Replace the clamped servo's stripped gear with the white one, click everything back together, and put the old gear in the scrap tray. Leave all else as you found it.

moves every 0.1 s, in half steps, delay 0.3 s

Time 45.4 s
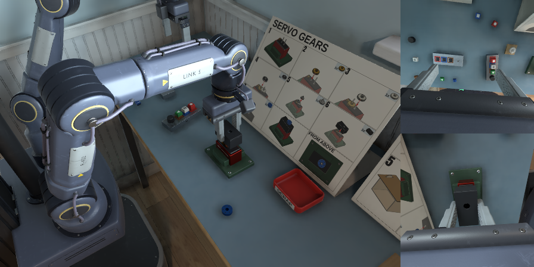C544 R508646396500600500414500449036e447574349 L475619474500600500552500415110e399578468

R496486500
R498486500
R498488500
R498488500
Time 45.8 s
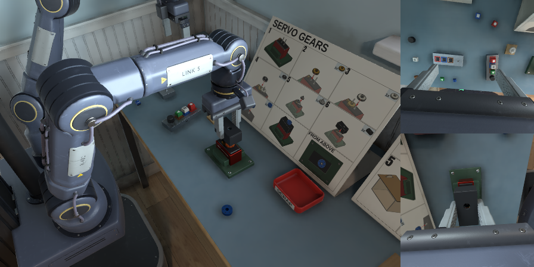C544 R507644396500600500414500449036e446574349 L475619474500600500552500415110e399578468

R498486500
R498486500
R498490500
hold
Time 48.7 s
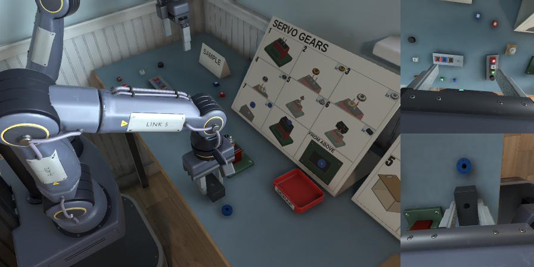C544 R495664368500600500414500449036e431571339 L475619474500600500552500415110e399578469

R498502500
R498502500
R498502500
R498502500
R498502500
R498502500
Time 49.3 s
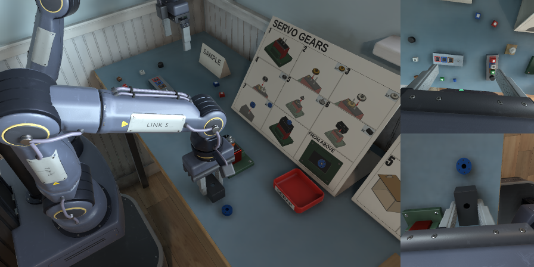C544 R495664368500600500414500449036e431571339 L475619474500600500552500415110e399578469

R498504500
R498504500
R498504500
R498502500
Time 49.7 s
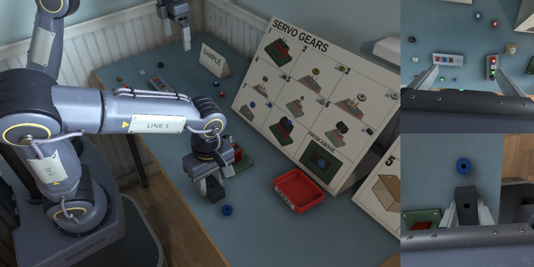C544 R495665368500600500414500449036e432571339 L475619474500600500552500415110e399578469

R498498500
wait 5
R498498500500500500514
hold
hold
hold
hold
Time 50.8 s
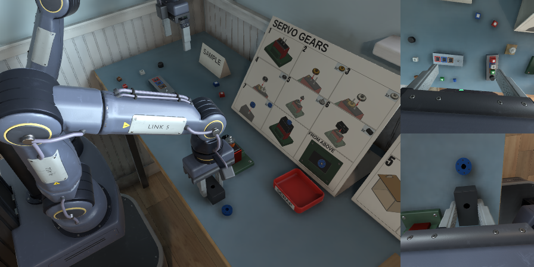C544 R495666368500600500414500449036e432571339 L475619474500600500552500415110e399578469

hold
R498494502
R498488502
R498478500
R498468500
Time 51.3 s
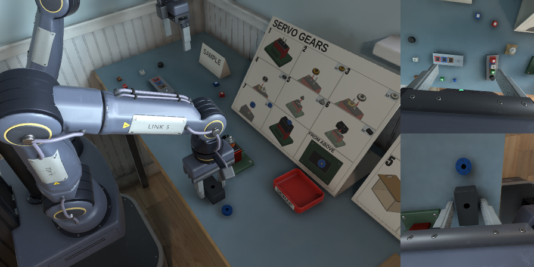C544 R495666368500600500414500449050e432571339 L475619474500600500552500415110e399578469

R498456500
R498450502
R500444510502500500500
R507440520
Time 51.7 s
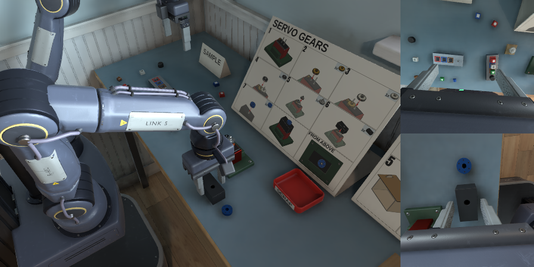C544 R495660369500600500414500449050e429570338 L475619474500600500552500415110e399578469

R513446531
R520452545
R526462553
R528468555500500500496
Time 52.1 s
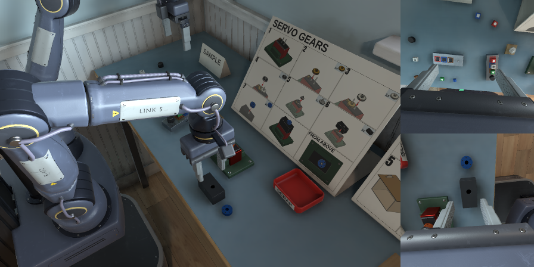C544 R496648372500600501414501449050e428570338 L475619474500600500552500415110e399578469

R530480555
R530490553500500500494
R528500549
R524508543500500498497
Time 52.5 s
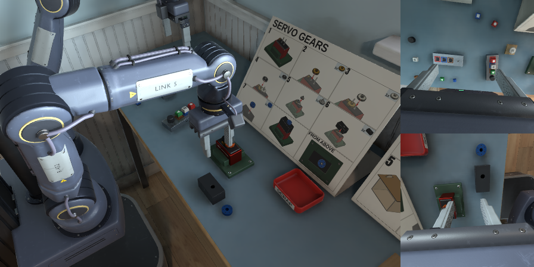C544 R502641383500600501414500449050e437572343 L475619474500600500552500415110e399578469

R515516529
R507522516
R500520506
R498512500
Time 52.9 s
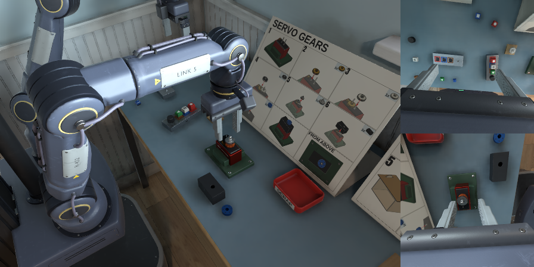C544 R508642393500600500414500449042e445574348 L475619474500600500552500415110e399578468

R498504500
R498500500
hold
hold
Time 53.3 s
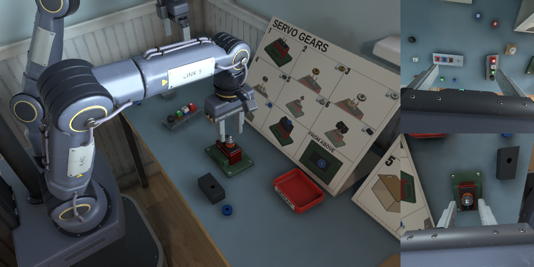C544 R509645394500600500414500449042e446574348 L475619474500600500552500415110e399578468

R498500500500500500495
R498504500
R496506500
R496508498
R498506498
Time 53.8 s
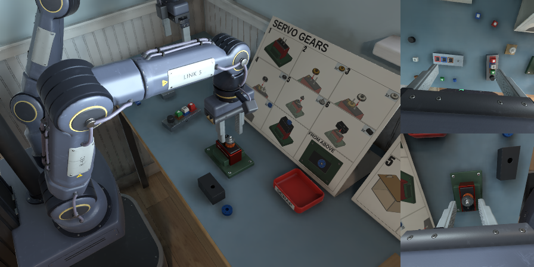C544 R509646394500600500414500449042e446574348 L475619474500600500552500415110e399578468

R498504500502498500495
hold
R498498500500500500495
hold
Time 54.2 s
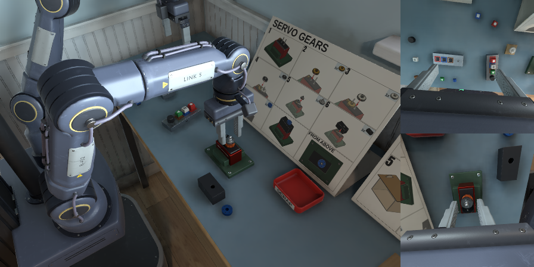C544 R509648394500600501414500449032e446574348 L475619474500600500552500415110e399578468

R498498500500500500495
hold
R498498500500500500495
hold
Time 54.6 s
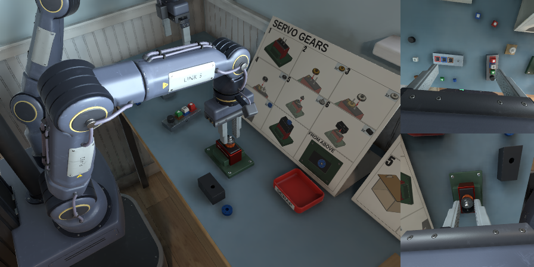C544 R509648394500600501414500448022e447574348 L475619474500600500552500415110e399578468

R498500500500500500495
hold
R498498500500500500497
hold
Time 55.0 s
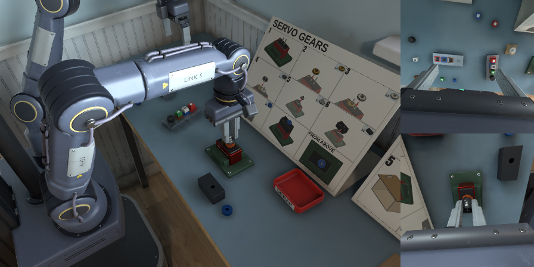C544 R509648394500600501414500448012e447574348 L475619474500600500552500415110e399578468

R498498500500500500497
hold
hold
hold
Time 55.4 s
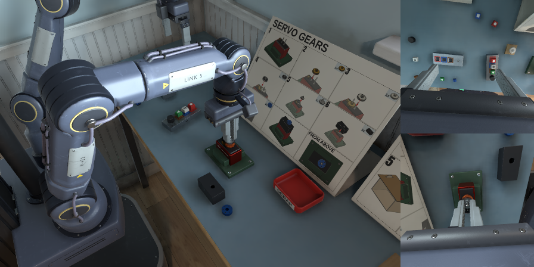C544 R509648394499600501414500448009e447574348 L475619474500600500552500415110e399578468

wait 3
R498494500
R496492500
R496492500
R498492500
R498490500
R498488500
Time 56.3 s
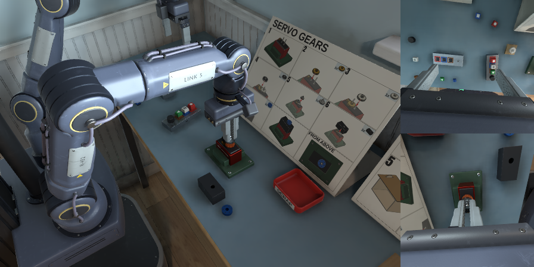C544 R509647394500600501414500448009e446574348 L475619474500600500552500415110e399578468

R498486500
R498486500
R498488500
R498490500
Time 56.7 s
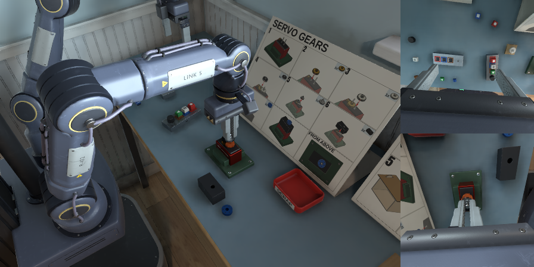C544 R509645394500600501414500448009e446574348 L475619474500600500552500415110e399578468

hold
hold
hold
R494494498
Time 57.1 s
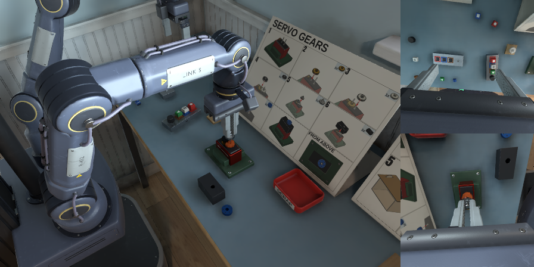C544 R509643394500600501414500448009e446574348 L475619474500600500552500415110e399578468

R490492496
R480490491
R471490487
R461492482
R453498476
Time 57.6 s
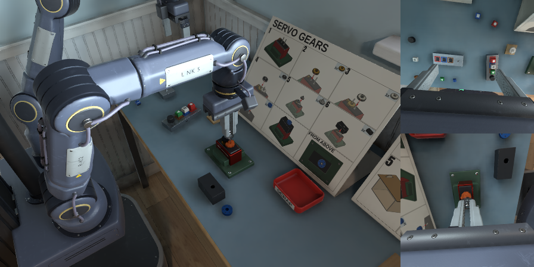C544 R507642393499600501414500448009e444573347 L475619474500600500552500415110e399578468

R447500472
R445504472
R445518474
R453532476
